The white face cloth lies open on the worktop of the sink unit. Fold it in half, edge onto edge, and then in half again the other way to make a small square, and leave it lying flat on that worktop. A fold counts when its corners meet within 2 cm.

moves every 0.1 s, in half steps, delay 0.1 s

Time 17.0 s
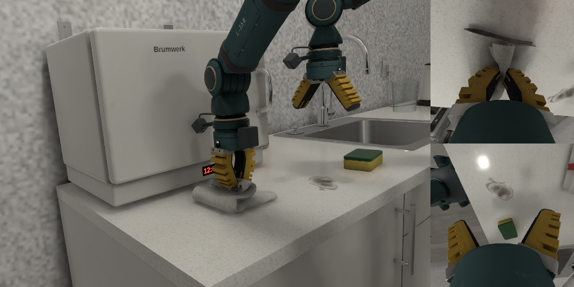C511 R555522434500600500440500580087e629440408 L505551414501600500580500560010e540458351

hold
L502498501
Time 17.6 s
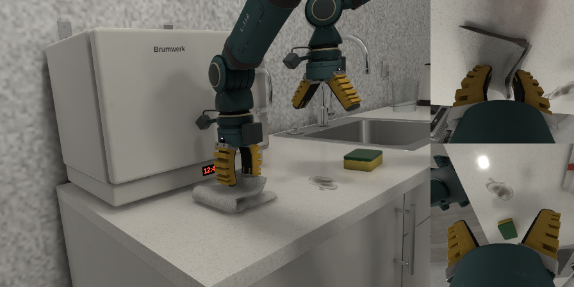C511 R555522434500600500440500580087e629440408 L508548416501600500580500560036e542456352

L547514512
L540534509
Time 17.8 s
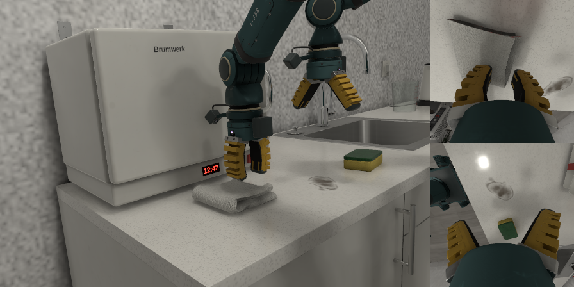C511 R555522434500600500440500580087e629440408 L513547417500600500580500560036e545454353

L522540505
L507534503
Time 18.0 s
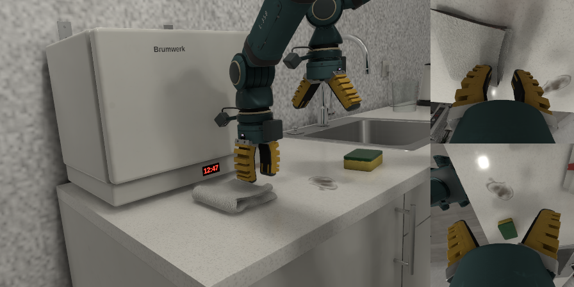C511 R555522434500600500440500580087e629440408 L518550418500600500580500560036e546455354

L500520500
hold
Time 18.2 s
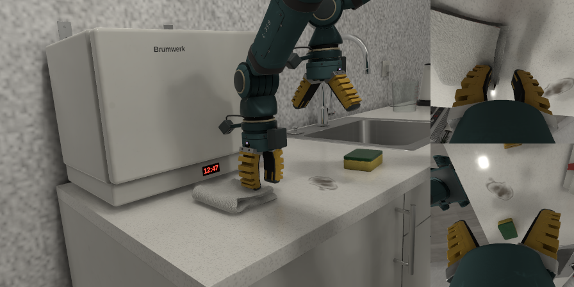C511 R555522434500600500440500580087e629440408 L519554419501600500580500560036e546456356

L500502500
hold
